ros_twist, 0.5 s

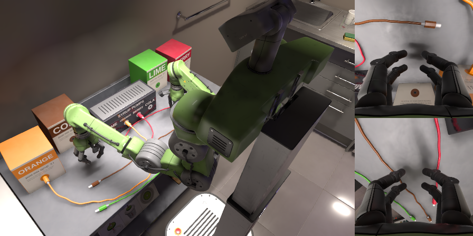R 446 -134 61, 0 -2 -100, 89 -46 0, 34, tips 18 -25 147, 18 26 147, -18 25 147, -18 -25 147. L 478 355 92, -1 0 -100, 8 100 -1, 28, tips 18 22 147, 18 -22 146, -18 -22 147, -18 22 146. Base. Camera -195 586 1025, 45 -51 -73, -72 -69 4

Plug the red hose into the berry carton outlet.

right_twist: {linear: {x: 0.000, y: -0.004, z: -0.001}, angular: {x: 0.01, y: 0.00, z: 0.00}}
right_gripper: {position: 0.034}
right_thumb: {thumb_x: 0.000, thumb_y: 0.000, thumb_z: 0.000}
right_index: {index_x: 0.000, index_y: 0.000, index_z: 0.000}
right_middle: {middle_x: 0.000, middle_y: 0.000, middle_z: 0.000}
right_ring: {ring_x: 0.000, ring_y: 0.000, ring_z: 0.000}
left_twist: {linear: {x: 0.000, y: -0.005, z: 0.002}, angular: {x: 0.01, y: 0.00, z: 0.00}}
left_gripper: {position: 0.028}
left_thumb: {thumb_x: 0.000, thumb_y: 0.000, thumb_z: 0.000}
left_index: {index_x: 0.000, index_y: 0.000, index_z: 0.000}
left_middle: {middle_x: 0.000, middle_y: 0.000, middle_z: 0.000}
left_ring: {ring_x: 0.000, ring_y: 0.000, ring_z: 0.000}
cmd_vel: {linear: {x: 0.025, y: -0.186}, angular: {z: -0.011}}
